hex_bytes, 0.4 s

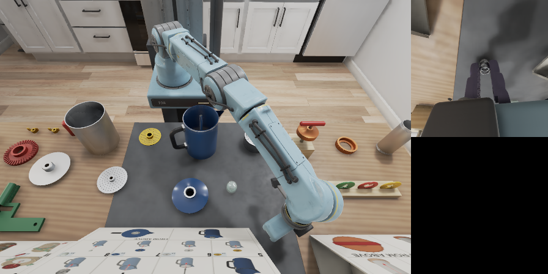R 221 593 154, 0 100 0, -88 0 -48, 15. Camera 615, 0 79 61, 100 -1 0

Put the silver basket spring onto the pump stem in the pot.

78B82765D8027FE81DFFF
